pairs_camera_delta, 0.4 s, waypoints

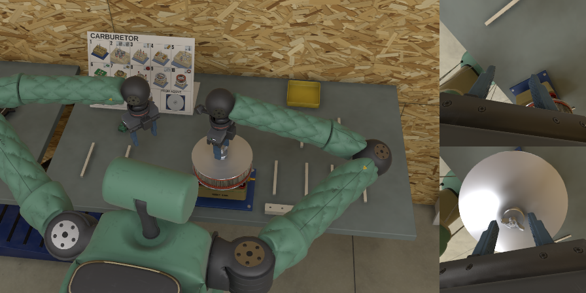R 7 9 1709, 3 65 76, 42 -70 58, 52. L -246 -32 1743, 2 65 76, 79 -48 38, 60. Base. Camera 1512, -2 -65 -76

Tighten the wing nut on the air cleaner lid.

R: position x=-1 y=+0 z=+1 rotation rx=-0.2 ry=-0.2 rz=-0.3 grip=-40 | L: position x=+0 y=+0 z=+0 | base forward=+0 left=+0 turn_left=+0.0
